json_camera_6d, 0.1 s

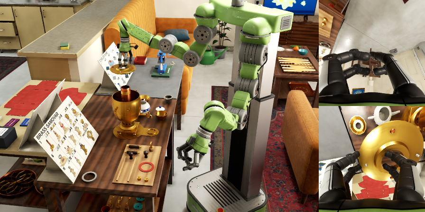R -221 -275 2148, 0 91 42, -29 40 -87, 54, tips 19 -34 146, 18 35 147, -18 35 146, -18 -34 146. L 103 247 1312, -43 88 19, 50 42 -76, 0, tips 0 0 147, 18 -11 108, -18 -11 109, -18 11 109. Base. Camera 1111, -2 -87 -49
{"right": {"position": [-0.221, -0.275, 2.148], "rotation": [0.958, 0.125, -0.257, -0.286, 0.403, -0.870], "gripper": 0.054, "thumb": [0.019, -0.034, 0.146], "index": [0.018, 0.035, 0.147], "middle": [-0.018, 0.035, 0.146], "ring": [-0.018, -0.034, 0.146]}, "left": {"position": [0.103, 0.247, 1.312], "rotation": [0.747, 0.231, 0.623, 0.503, 0.415, -0.758], "gripper": 0.000, "thumb": [0.000, 0.000, 0.147], "index": [0.018, -0.011, 0.108], "middle": [-0.018, -0.011, 0.109], "ring": [-0.018, 0.011, 0.109]}, "base": [0.000, 0.000, 0.000]}

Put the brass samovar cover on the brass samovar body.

{"right": {"position": [-0.219, -0.277, 2.148], "rotation": [0.958, 0.125, -0.257, -0.286, 0.397, -0.872], "gripper": 0.039, "thumb": [0.019, 0.003, 0.131], "index": [0.019, -0.015, 0.123], "middle": [-0.017, -0.015, 0.122], "ring": [-0.017, 0.016, 0.122]}, "left": {"position": [0.105, 0.246, 1.312], "rotation": [0.746, 0.231, 0.624, 0.504, 0.416, -0.757], "gripper": 0.000, "thumb": [0.001, 0.000, 0.146], "index": [0.018, -0.011, 0.108], "middle": [-0.018, -0.011, 0.109], "ring": [-0.018, 0.011, 0.108]}, "base": [0.022, 0.038, -0.125]}
